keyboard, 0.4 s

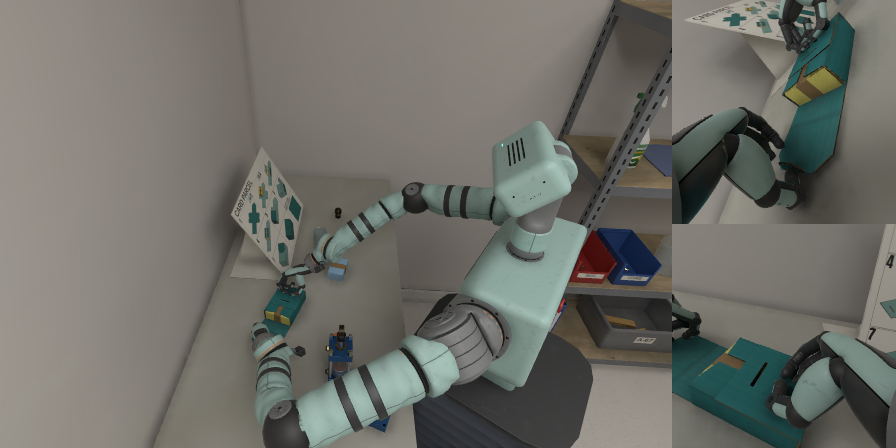R -122 925 807, -19 83 -53, -94 0 34, 0, tips 16 30 88, 16 49 89, 6 37 61. L -188 951 655, -20 96 21, 41 27 -87, 16, tips 12 -19 91, 14 -59 92, 5 -37 62. Base. Camera 958, 2 62 78, 100 -3 0

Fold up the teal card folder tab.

R> z4 L> d1 r17 w4 x1 thumb 2 -1 0
